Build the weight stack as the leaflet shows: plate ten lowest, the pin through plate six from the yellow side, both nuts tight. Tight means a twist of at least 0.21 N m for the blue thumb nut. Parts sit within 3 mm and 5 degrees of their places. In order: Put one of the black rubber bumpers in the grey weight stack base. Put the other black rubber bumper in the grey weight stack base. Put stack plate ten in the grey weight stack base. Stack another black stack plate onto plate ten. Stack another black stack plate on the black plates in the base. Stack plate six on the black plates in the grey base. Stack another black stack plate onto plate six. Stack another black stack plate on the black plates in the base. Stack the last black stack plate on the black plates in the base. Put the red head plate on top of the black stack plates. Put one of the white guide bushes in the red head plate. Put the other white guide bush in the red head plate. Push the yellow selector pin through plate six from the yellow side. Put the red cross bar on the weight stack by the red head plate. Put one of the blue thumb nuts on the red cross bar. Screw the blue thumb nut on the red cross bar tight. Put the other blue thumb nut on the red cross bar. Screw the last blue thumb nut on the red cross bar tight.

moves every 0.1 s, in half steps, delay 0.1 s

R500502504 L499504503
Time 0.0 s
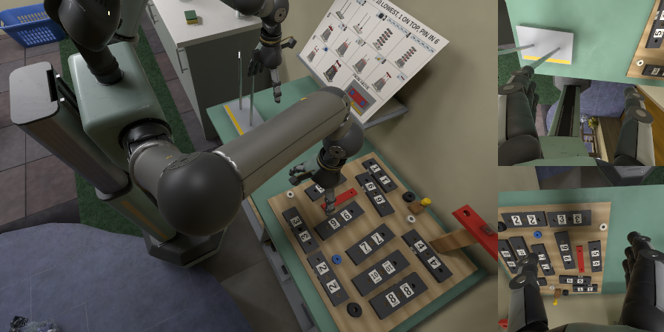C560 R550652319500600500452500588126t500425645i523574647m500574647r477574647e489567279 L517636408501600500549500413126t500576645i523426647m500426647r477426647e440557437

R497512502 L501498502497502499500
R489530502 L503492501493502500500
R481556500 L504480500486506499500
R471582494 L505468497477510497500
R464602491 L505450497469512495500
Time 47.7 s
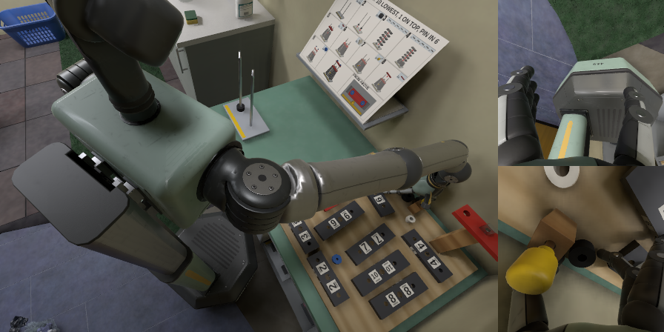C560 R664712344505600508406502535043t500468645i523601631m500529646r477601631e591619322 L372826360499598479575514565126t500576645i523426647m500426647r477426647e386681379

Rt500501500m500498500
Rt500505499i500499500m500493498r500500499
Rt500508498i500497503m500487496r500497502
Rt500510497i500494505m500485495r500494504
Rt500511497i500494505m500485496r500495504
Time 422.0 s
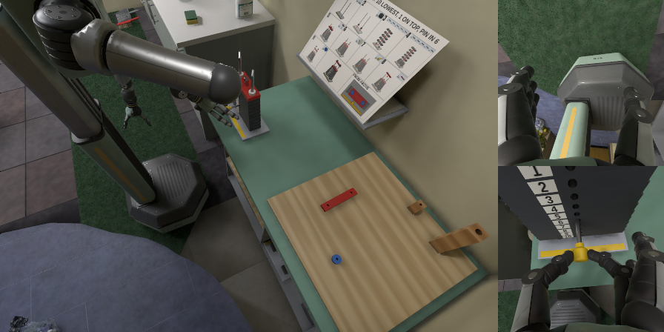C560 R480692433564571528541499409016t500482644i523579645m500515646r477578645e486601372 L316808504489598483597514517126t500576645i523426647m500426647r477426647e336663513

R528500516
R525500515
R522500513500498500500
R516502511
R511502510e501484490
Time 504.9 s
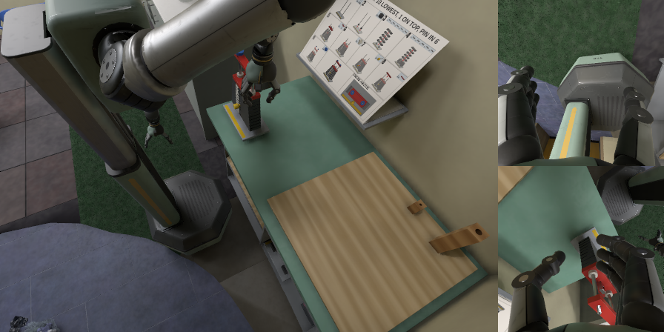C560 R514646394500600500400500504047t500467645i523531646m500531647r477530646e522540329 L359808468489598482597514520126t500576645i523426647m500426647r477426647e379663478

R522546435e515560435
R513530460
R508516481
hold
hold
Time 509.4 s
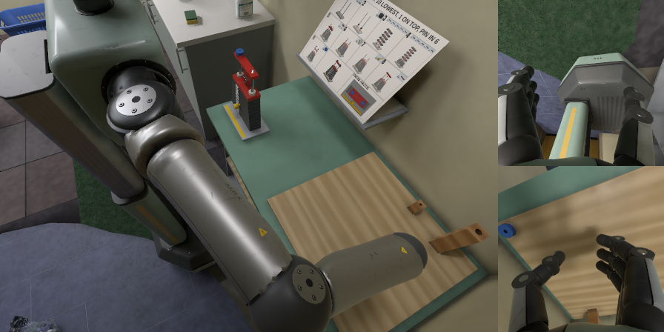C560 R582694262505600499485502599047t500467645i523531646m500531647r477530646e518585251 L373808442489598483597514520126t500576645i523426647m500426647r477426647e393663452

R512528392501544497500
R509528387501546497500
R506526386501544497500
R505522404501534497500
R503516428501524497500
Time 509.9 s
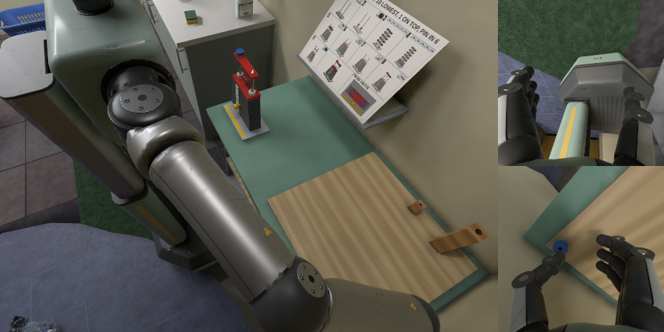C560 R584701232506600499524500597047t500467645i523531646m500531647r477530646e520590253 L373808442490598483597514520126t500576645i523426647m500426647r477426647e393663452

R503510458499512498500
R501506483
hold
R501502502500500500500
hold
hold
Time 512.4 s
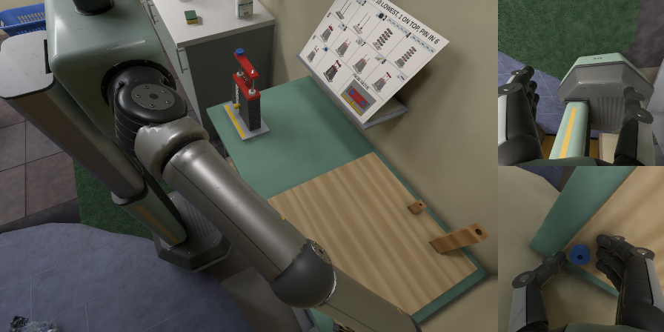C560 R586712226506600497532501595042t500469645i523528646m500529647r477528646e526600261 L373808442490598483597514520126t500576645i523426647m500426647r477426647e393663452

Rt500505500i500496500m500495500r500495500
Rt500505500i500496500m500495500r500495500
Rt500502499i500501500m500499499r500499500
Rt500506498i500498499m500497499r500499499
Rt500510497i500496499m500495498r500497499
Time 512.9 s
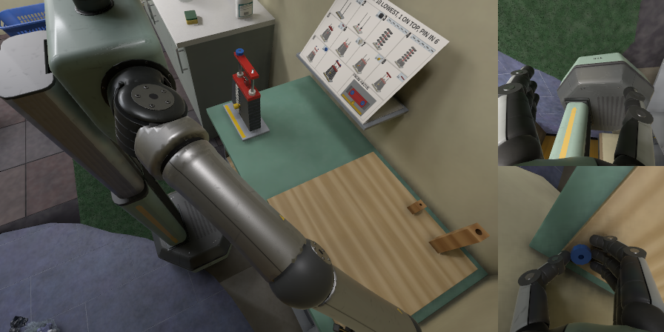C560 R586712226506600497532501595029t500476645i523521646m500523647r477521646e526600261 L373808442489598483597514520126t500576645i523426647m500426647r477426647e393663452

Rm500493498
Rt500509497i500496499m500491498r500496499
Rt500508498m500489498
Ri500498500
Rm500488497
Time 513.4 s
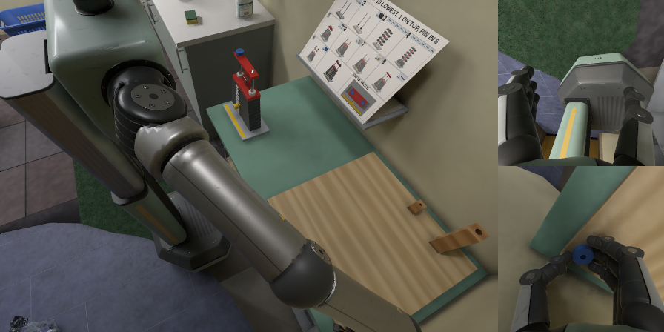C560 R586712226506600497532501595027t500480644i523516645m500525647r477517645e526600261 L373808442490598483597514520126t500576645i523426647m500426647r477426647e393663452

Ri500498500r500499500
R503500501t500504499i500500501m500489497r500500501
R504492502t500501500i500502501m500492498r500502501
R501480506500496500500i500503501
R498464527498482501500
R494456552497464499500
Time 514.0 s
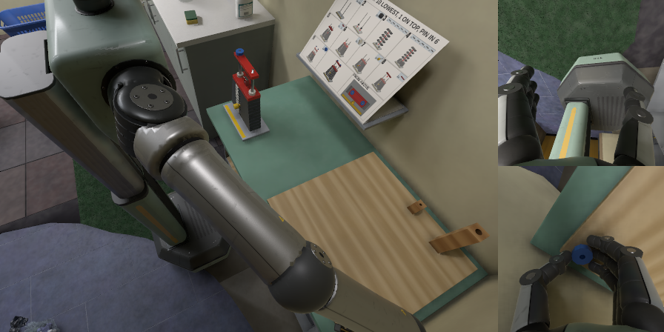C560 R586708228506600497527501596028t500478645i523518646m500524647r477518646e524595258 L373808442489598483597514520126t500576645i523426647m500426647r477426647e393663452

R491458582497444502500
R488464605495428503500
R488466619493418504500t500504499
R484466624493414504500t500505499i500499500m500492498
R483466622493414504500t500506498r500499500
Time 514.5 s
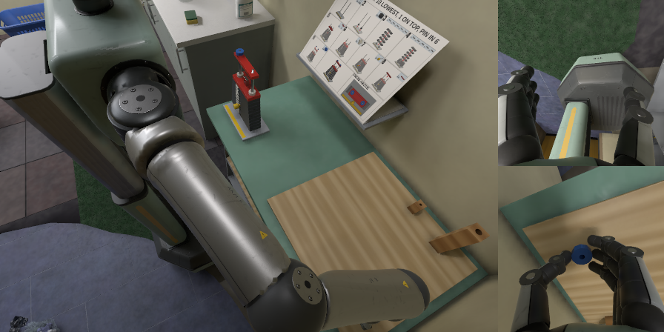C560 R582697256506600496461506592028t500478645i523518646m500523647r477518646e517587251 L373808442490598483597514520126t500576645i523426647m500426647r477426647e393663452

R483466622495414503500t500507498
R479466625496414505500m500491498
R479466620494416506500i500499500r500499500
R477464621493416504500
R474464620496414505500t500505499m500492498
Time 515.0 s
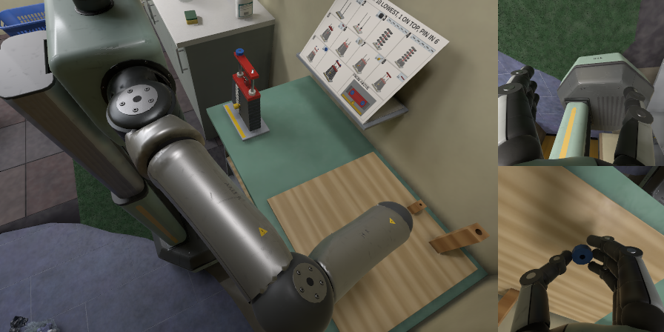C560 R576687289506600495407508535028t500478645i523517646m500524647r477517646e521584254 L373808442489598483597514520126t500576645i523426647m500426647r477426647e393663452

R471464615496418505500e525478527
R470464614496420505500t500504499m500493498r500501500 Le495496510
R466464609494420506500t500503499i500501500
R463462609494418506500t500502499i500502500m500494498r500502500e536474544
R460458608496420505500
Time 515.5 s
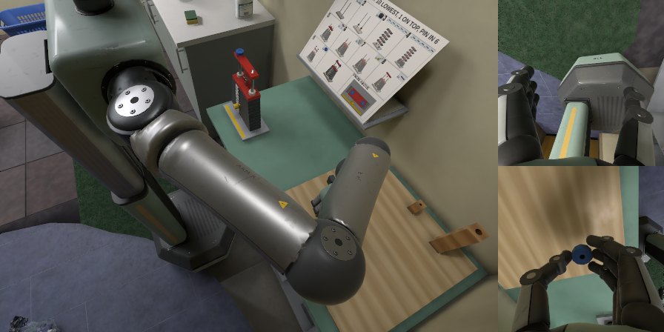C560 R567677319506600495409503459028t500478645i523517646m500523647r477518646e531579265 L373808442490598483597514520126t500576645i523426647m500426647r477426647e393663452

R455458604496422505500m500493498
R452458603496420505500t500505499i500499500e534454561
R451456602496420505500t500506498m500493498r500499500e532442569
R450454603496418505500t500507498m500492498r500498500e528430581
R447456602494418506500e524434586
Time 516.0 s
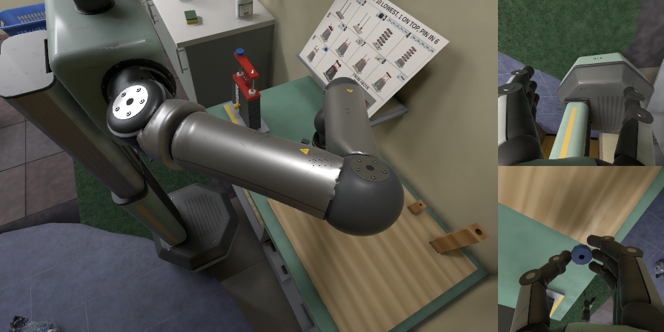C560 R553664346506600495462498408028t500478645i523517646m500523647r477518646e541566285 L373808443489598483597514520126t500576645i523426647m500426647r477426647e393663452

R447454602495418508500r500499500e517440590
R448456599497420507500t500503499i500501500m500493498r500501500e505432590
R449456598497420507500e497430595
R448456599497418507500e492440596
R450454603497418507500t500504499
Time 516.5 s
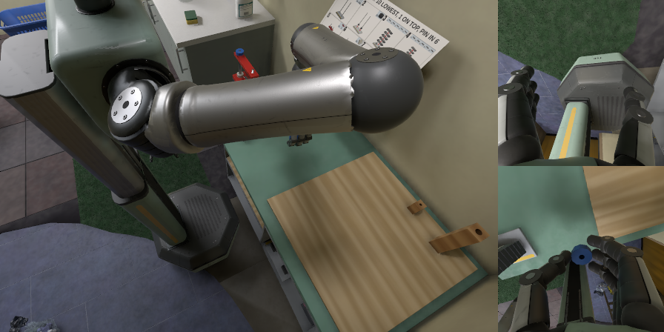C560 R539651373504600495537494407028t500477645i523518646m500523647r477518646e543550312 L373808443490598483597514520126t500576645i523426647m500426647r477426647e393663452

R451454604497418507500t500506499i500499500r500499500
R448456604497418507500t500507498m500492498
R448454604497416507500t500508498i500498500m500491498r500498500
R450454603497416507500
R450454603497416507500t500508498e446452589
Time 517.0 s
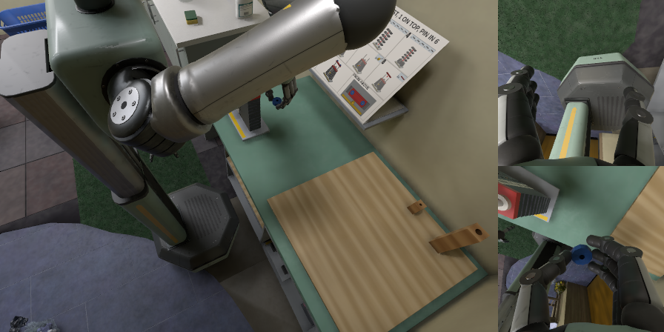C560 R524638401503600494592495461028t500478645i523516646m500523647r477517646e535540338 L373808443490598482597514520126t500576645i523426647m500426647r477426647e393663451

R449456598497418507500t500507498m500491498
R452460592499422505500t500505499m500492498
R459466579499432505500t500503499i500501500r500501500 L500504500
R471474557499450505500m500493498r500502500
R486486534499472503500t500502499i500502500
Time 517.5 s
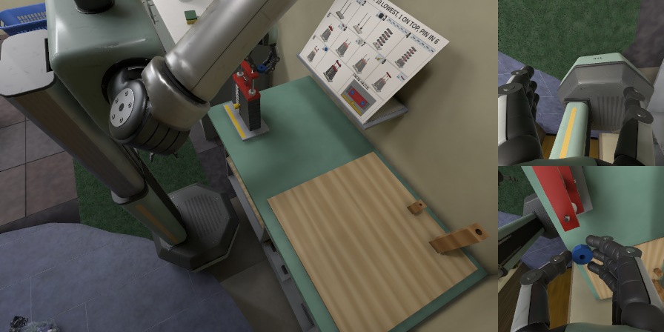C560 R511627423502600493597499525028t500478645i523517646m500524647r477517646e520532358 L372808443490598482597514520126t500576645i523426647m500426647r477426647e392663452

R497496514501490502500
R502500503m500493498
hold
Rt500504499
hold
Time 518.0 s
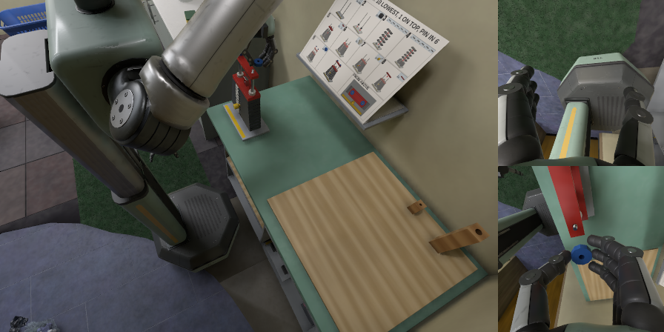C560 R511625426502600494596500530028t500477645i523518646m500523647r477518646e519531360 L372808443490598482597514520126t500576645i523426647m500426647r477426647e392663452

hold
hold
R505504497
hold
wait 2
R500510504
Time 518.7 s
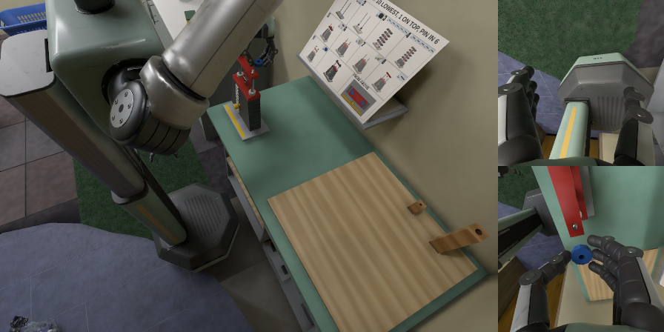C560 R511626425502600494596500530028t500477645i523518646m500523647r477518646e519531359 L372808443490598482597514520126t500576645i523426647m500426647r477426647e392663452

R495516510502498499500
R488526519502498496500
R483532522502500496500
R486532520
R492528514502500499500
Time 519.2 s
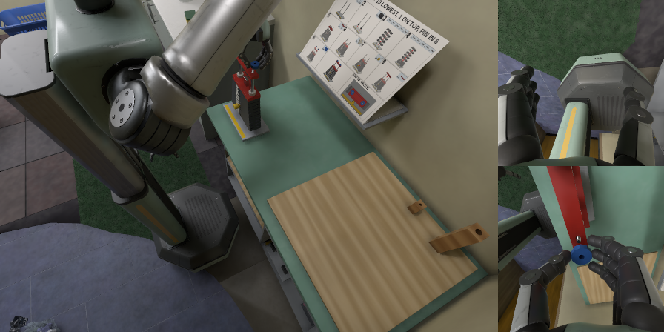C560 R507632430504600495595497530028t500477645i523518646m500523647r477518646e518535365 L372808443490598482597514520126t500576645i523426647m500426647r477426647e392663452

R499524505
R500520500
R502516499
R503516501
R504512500
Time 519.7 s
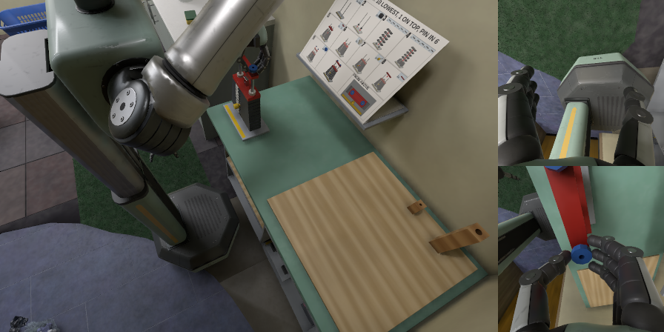C560 R506636431505600496595497530028t500477645i523518646m500523647r477518646e518537367 L372808443490598482597514520126t500576645i523426647m500426647r477426647e392663452

R503510498
Rt500505499i500499500m500493499r500499500
Rt500506499m500492499
Rt500507498i500498499m500491498
Rt500507498r500498500
R503508498500508500500t500507498m500492498
R504506500500548500500r500499500
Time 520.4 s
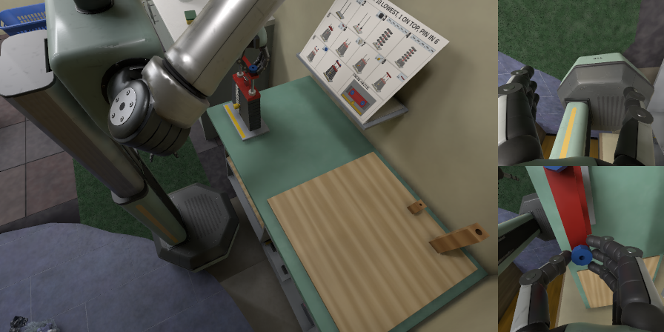C560 R506637431505600496596496528027t500478645i523516645m500523647r477516646e519538367 L372808443490598482597514520126t500576645i523426647m500426647r477426647e392663452

R505504501498592501500
R508506502498612501500e510516501
R508506502500616500500t500505499m500491498e508508498
R507504500500616500500r500501500e509504492
R509504499500618500500m500492498e512504488
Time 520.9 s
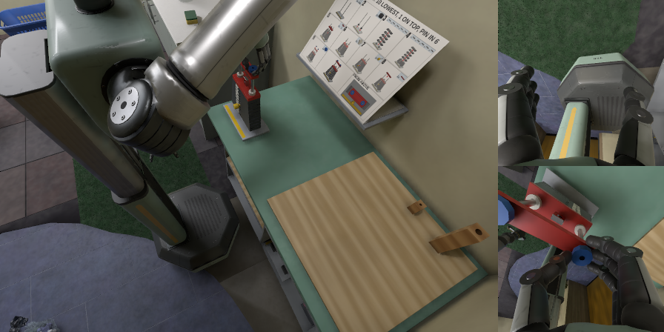C560 R507637431499600494578497438027t500478645i523516645m500523647r477516646e522542367 L372808443490598482597514520126t500576645i523426647m500426647r477426647e392663452

R509504499500618500500e515504486
R509504499500618500500e516504484
R508504498500616500500i500501501e521512480
R508504498500616500500e522510478
R506504499500616500500t500504499m500493499e519506477
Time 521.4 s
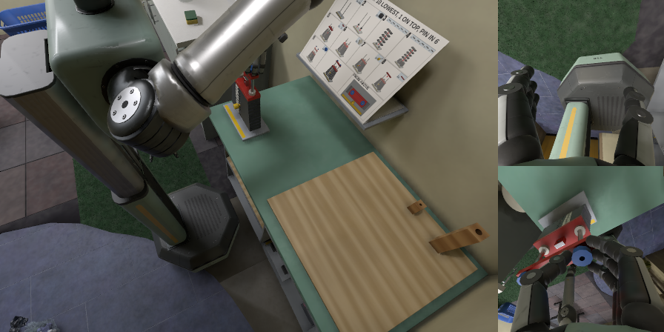C560 R508637431494600498482497402027t500479645i523517646m500523647r477517646e527546363 L372808443490598482597514520126t500576645i523426647m500426647r477426647e392663452

R506504499500616500500
R503502498501614502500t500503499e521516480
R503504498501614502500t500502499m500493498r500501500e512500481
R503504498500612500500i500501500
R503502498500610500500m500493498e505498490
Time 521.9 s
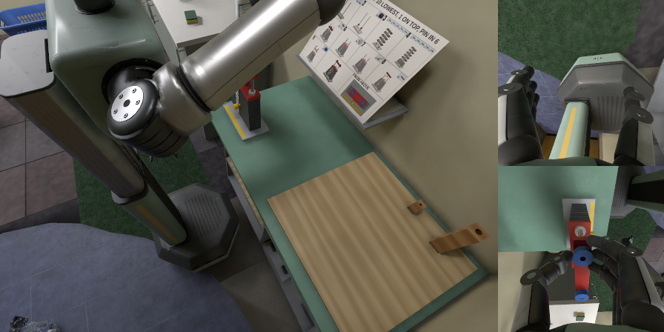C560 R508637430495600505405497468027t500479645i523517646m500524647r477517646e531549359 L372808442490598482597514520126t500576645i523426647m500426647r477426647e392663452

R503502498500610500500e500490493
R504504500500610500500t500504499i500499500m500491498e496488498
R503504501500612500500t500504499m500490498r500499500e491484501
R503502501500616500500e481472504
R503502501500616500500m500491498e479470508
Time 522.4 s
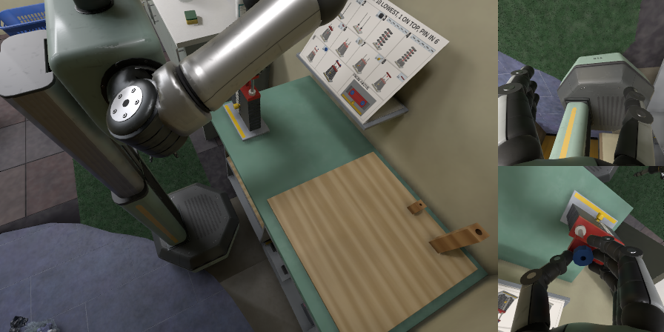C560 R507637430501600507424497565027t500480645i523517646m500524647r477517646e530547359 L372808442490598482597514520126t500576645i523426647m500426647r477426647e392663452

R503504501500614500500t500503499m500492498e479476512
R503504501500616500500t500502499e478476513
R503502501498616501500t500502500r500501500e480484517
R504504500498616501500i500501500e477482516
R505504501500614500500m500493498
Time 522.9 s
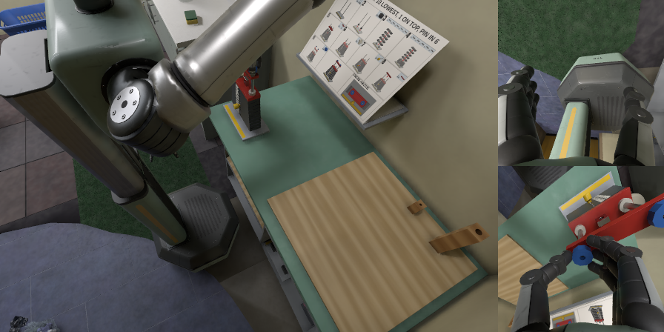C560 R506637430506600502521497598027t500479645i523517646m500523647r477517646e525543363 L372808443490598482597514520126t500576645i523426647m500426647r477426647e392663452

R504502500499582498500t500501500i500501500m500497500e491498512
R503504498500536500500t500500499i500499500m500501500r500499500
Ri500501500r500500499
Rt500499500m500501500r500501500
Rt500499500i500502500m500501500r500502500
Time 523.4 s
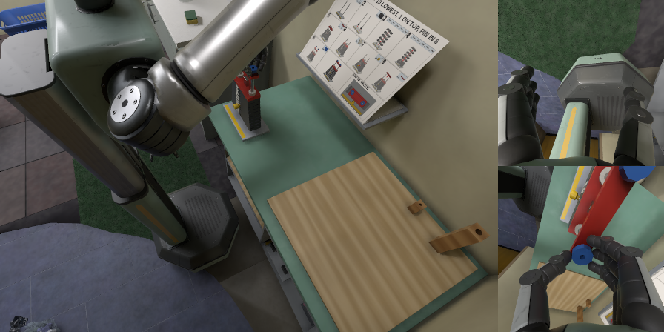C560 R507637430507600500555496584030t500478645i523518646m500525647r477518646e525544365 L372808443490598482597514520126t500576645i523426647m500426647r477426647e393663452

Rt500498500i500502500m500502500r500503501
Rt500494500i500507500m500506500r500507501
R503502501t500493500i500509500r500508500
Rm500503499r500507500
Rm500499499
hold
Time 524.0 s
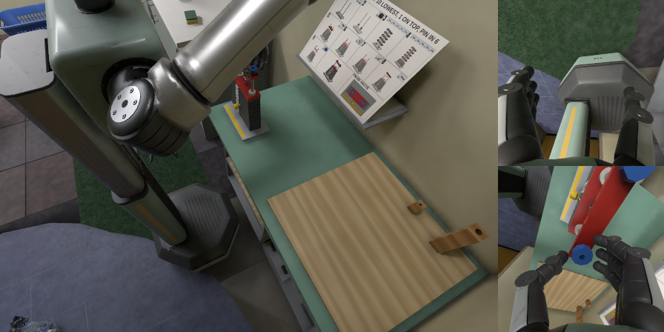C560 R506637430507600500555496584041t500470645i523528646m500529646r477527646e524544365 L372808443490598482597514520126t500576645i523426647m500426647r477426647e393663451

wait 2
R504500500499452503500
R504498500500404504500e497474479
R506500499501386506500
R504502500499384505500e491470485
R505502501497384507500
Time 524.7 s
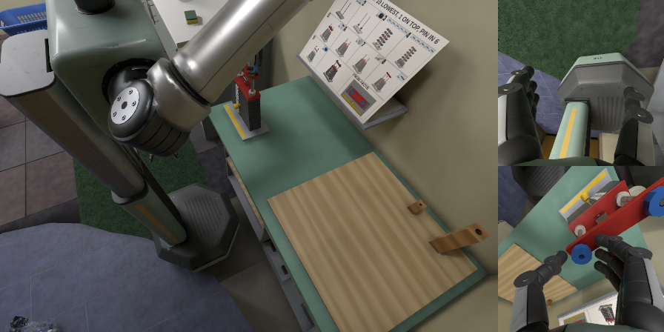C560 R507637430503600503491497600041t500470645i523528646m500529646r477527646e524539361 L373808442490598482597514520126t500576645i523426647m500426647r477426647e392663452

R505504501496382505500e478470499
R505504501499384503500
R503504501501384502500e471466501
R502504499500384500500
R503502498500382500500
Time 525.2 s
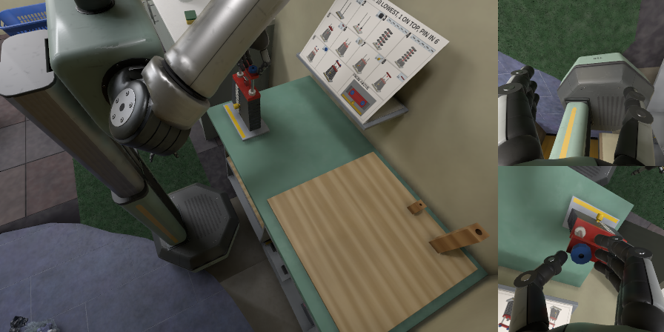C560 R507637431498600501407498538041t500470645i523528646m500528646r477527646e517532362 L372808443490598482597514520126t500576645i523426647m500426647r477426647e392663452

R503504501500384500500e465466505
R503504501501382502500
R503504498501384502500
R503504498500384500500e456468505
R504502500500382500500
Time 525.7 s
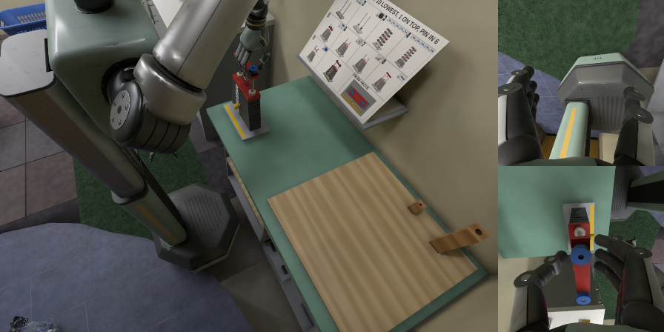C560 R507637431498600499423498436041t500470645i523528646m500528646r477527646e508526365 L372808443490598482597514520126t500576645i523426647m500426647r477426647e392663452

R503502501500382500500e467478503
R503502501501386502500e487490498
R503504498501386502500e499494494
R503502498501384502500e495492496
R503502498500384500500e492492495
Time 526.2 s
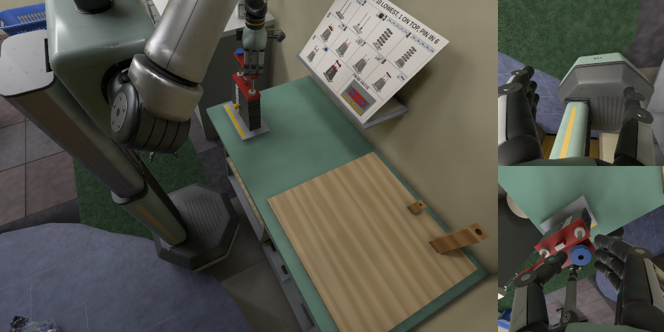C560 R507637431500600498521498402041t500470645i523528646m500528646r477527646e505524366 L373808443490598482597514520126t500576645i523426647m500426647r477426647e393663452

R502502499500382500500e497494495
R503504501501382502500e500494493
R504504500501384502500e493488492
R503504498500382500500t500502500i500499500m500499500r500499500e493490492
R502502499500382500500t500505500i500496500m500495500r500496500
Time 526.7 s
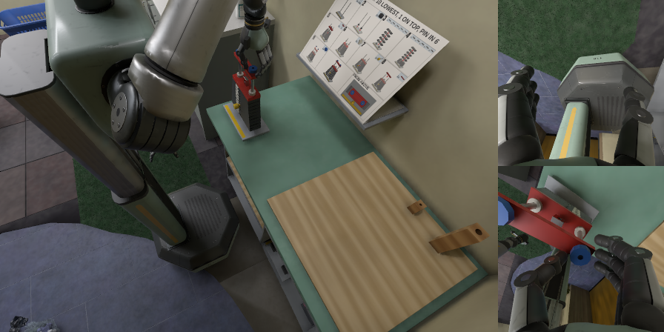C560 R507637431502600499597498474041t500470645i523528646m500528646r477527646e504523366 L372808443490598482597514520126t500576645i523426647m500426647r477426647e392663452

R502502499501392502500
R503502498501434502500t500505500i500496500m500495500r500496500e487486494
R503502498500476500500t500505500i500496500m500495500r500496500
R504504500t500505500i500496500m500495500r500496500e509500492
R504504500500508500500t500501500i500496500e515504491
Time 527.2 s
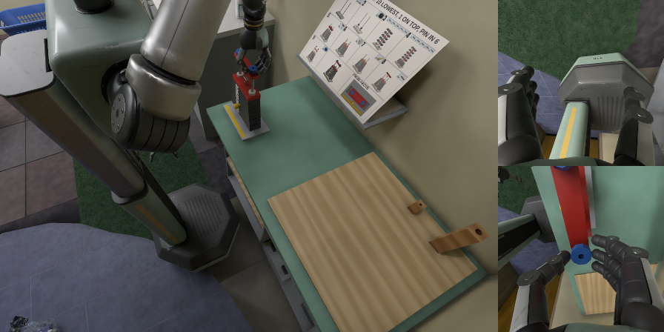C560 R507636431502600501593497536029t500476645i523523646m500522647r477522646e503522365 L372808443490598482597514520126t500576645i523426647m500426647r477426647e392663452

R504502500500548500500t500504499i500499500m500498500r500499500
R504502500500592500500t500509496i500498499m500496498r500498499
R504504502500612500500t500513495i500497499m500494498r500497499
R504504502500616500500r500497499
R505502501500618500500t500512496i500497499m500492498r500497499
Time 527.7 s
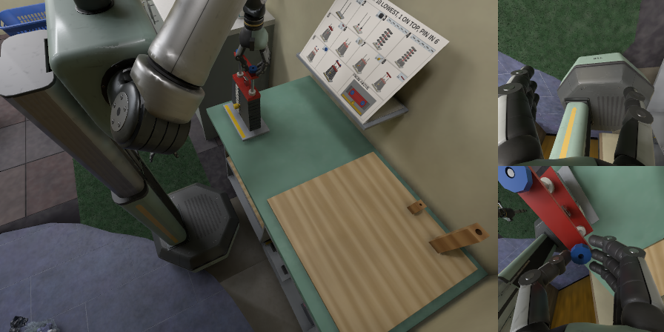C560 R507637431502600499595498470026t500478644i523519645m500522646r477518645e510528365 L372808443490598482597514520126t500576645i523426647m500426647r477426647e392663452

R507500500500618500500
R507500500499616498500m500491498r500498500
R509500499499616498500i500499500
R508500498500618500500i500499500e524518493
R508500498500620500500t500511497m500490497
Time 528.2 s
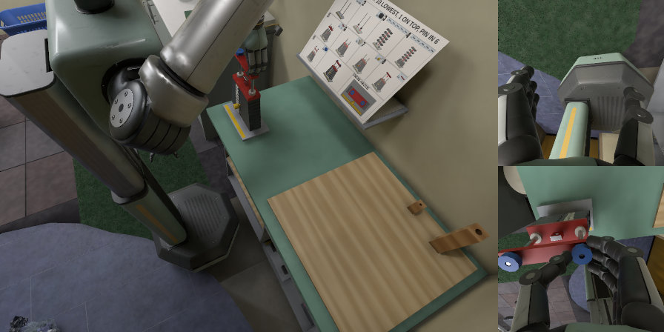C560 R507637431500600498517498402026t500479644i523516645m500523647r477516645e519535364 L372808443490598482597514520126t500576645i523426647m500426647r477426647e392663452

R506500499500618500500
R505500497500616500500t500510497e516516492
R505500497499618498500t500509497m500491497
R505500497499618498500t500508498i500501501m500492498r500501501
R503500498500618500500t500507498e518520491
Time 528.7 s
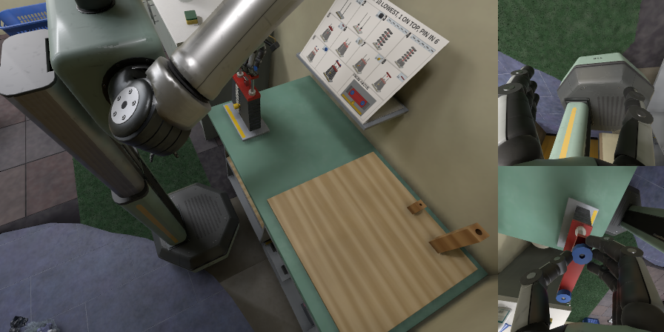C560 R507637431499600498420498439026t500479645i523516645m500523647r477515645e525543363 L372808443490598482597514520126t500576645i523426647m500426647r477426647e392663452

R502500496500618500500t500506498i500502501r500502500e514512492
R502500496500618500500t500505498m500493498e509504492
R502500499500618500500m500494498r500502500e502494492
R502500499500616500500t500504499i500501500m500493498
R502500499500616500500e499492494
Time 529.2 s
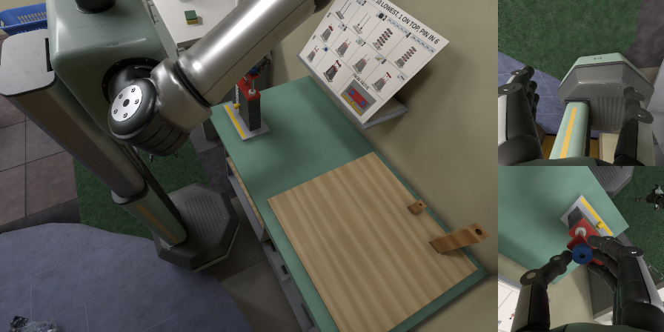C560 R507637431499600501410498544027t500479645i523518646m500523647r477518645e528546362 L372808443490598482597514520126t500576645i523426647m500426647r477426647e392663452

R502500499500618500500t500506498m500492498e497488495
R500500500500618500500t500507498i500499500r500499500e493484497
R501502502501618502500e498492497
R503500501500616500500e495490499
R503500501500616500500e498498501
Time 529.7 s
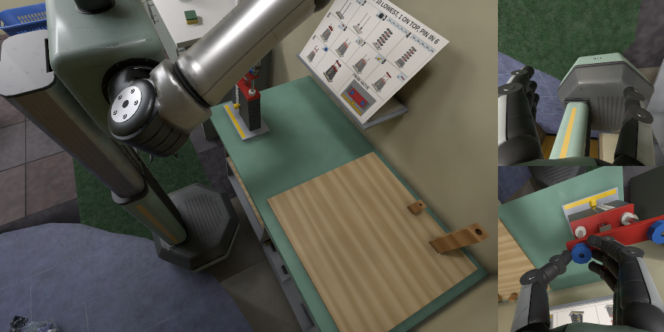C560 R507637430500600502497498600027t500478645i523517646m500522647r477517646e527545362 L372808443490598482597514520126t500576645i523426647m500426647r477426647e392663452

R502500503500610500500t500505498m500495498
R504500502500570500500t500502499m500498499
Rt500500499i500501500m500501500r500501500
Rt500500499
Rt500500499i500502500m500502500r500502500
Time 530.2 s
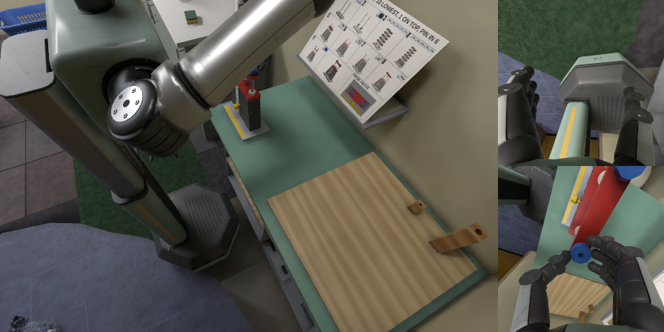C560 R507637430501600501557498582029t500476645i523517646m500523647r477517646e528547363 L372808443490598482597514520126t500576645i523426647m500426647r477426647e393663452

R503502501501500502500t500500499i500502500m500502500r500502500
Rt500498500i500504500m500504500r500504500
R503504501500500500500t500494500i500508500m500506500r500507500
Rt500494500i500508501m500504500r500507501
Rm500502500r500506501
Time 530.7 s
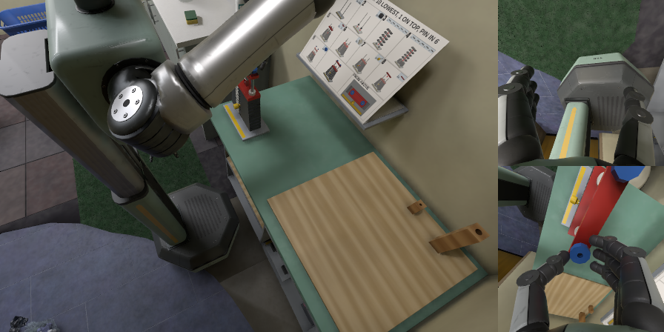C560 R507637431501600502557498582038t500472645i523523646m500528647r477523646e528547363 L372808443490598482597514520126t500576645i523426647m500426647r477426647e392663452

Rt500499500
hold
Ri500501500
Rr500501500
hold
R502502499500492500500
R503502498500452500500e492480495
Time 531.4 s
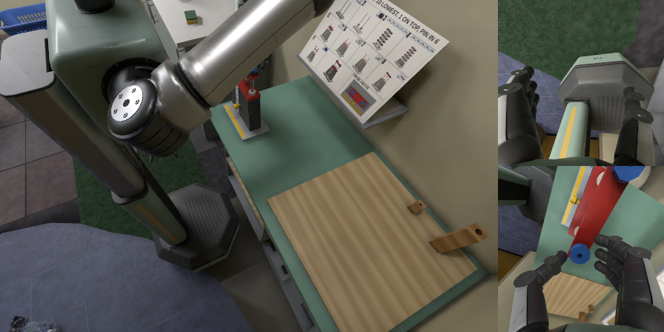C560 R507637431501600501556498583041t500470645i523528647m500529647r477528647e528547363 L372808443490598482597514520126t500576645i523426647m500426647r477426647e392663452

R503504498500410500500
R503504498501388502500e486468492
R503504501501384502500
R504502500500384500500
R504504500500382500500e477464497
